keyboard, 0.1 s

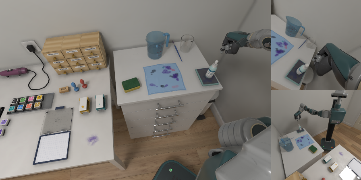R 390 473 534, -10 98 19, -21 -20 96, 0, tips 21 44 80, 18 48 125, 6 44 74, -10 40 66, -23 39 60. Camera 1473, -5 82 57, 100 6 0

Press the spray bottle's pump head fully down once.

esc
